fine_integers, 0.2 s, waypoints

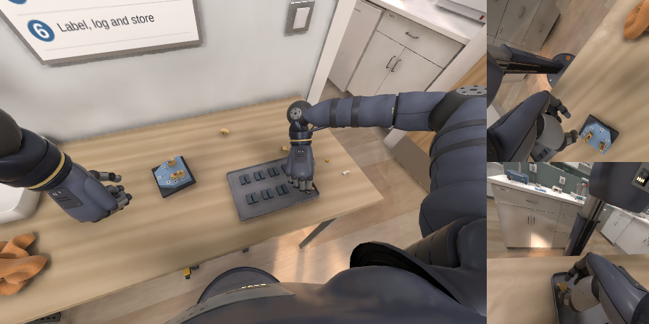R 345 -287 24, -25 -25 -94, -85 51 9, 11, tips 15 28 124, 16 65 126, 6 43 75, -10 40 66, -21 39 60. L 368 187 192, 62 -24 -75, 77 1 64, 14, tips 15 -27 124, 15 -67 126, 7 -43 73, -10 -40 66, -21 -39 60. Base. Camera 121 -19 550, 56 -15 -81, -26 -97 0
34456,-28666,2359,13947,-24229,1329,1112,1523,2788,12424,1554,6486,12560,640,4315,7452,-974,4042,6567,-2144,3918,5964,36799,18670,19224,18068,16683,4141,1364,1468,-2653,12443,1490,-6725,12552,666,-4309,7350,-1000,-4011,6582,-2101,-3907,5983,0,0,0

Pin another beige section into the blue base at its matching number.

34376,-28726,1881,13948,-24245,1336,1081,1524,2786,12425,1544,6489,12561,634,4320,7467,-974,4042,6577,-2106,3965,5884,36792,18690,19214,18068,16683,4139,1379,1481,-2639,12446,1473,-6742,12546,660,-4321,7373,-1008,-4009,6594,-2065,-3912,5986,-4,-1,-1
